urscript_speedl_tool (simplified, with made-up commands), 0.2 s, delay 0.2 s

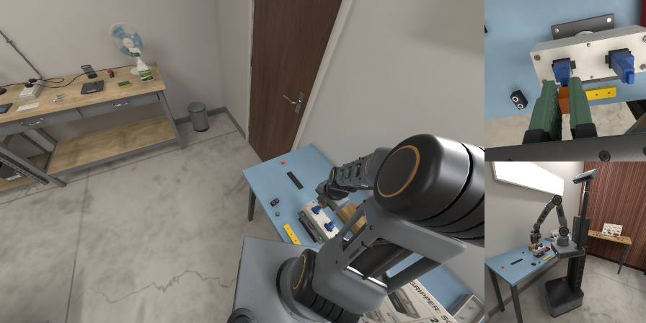R 334 610 285, 10 99 5, 43 0 -90, 12. Base. Camera 1617, 0 77 63, 100 0 0

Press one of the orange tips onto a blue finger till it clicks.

speedl(in_tool([-0.004, -0.009, 0.067, -0.02, 0.04, -0.01]), a=5)
rq_move(255)
set_base([0.000, 0.000, 0.00])
